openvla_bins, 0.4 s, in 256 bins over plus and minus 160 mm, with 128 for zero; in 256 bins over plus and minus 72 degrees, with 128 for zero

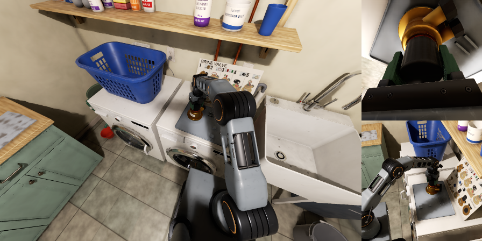R 104 -103 800, 0 58 81, 92 -32 23, 57. Base. Camera 698, 0 -58 -81

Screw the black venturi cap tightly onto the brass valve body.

128 128 127 128 176 194 127 128 128 128
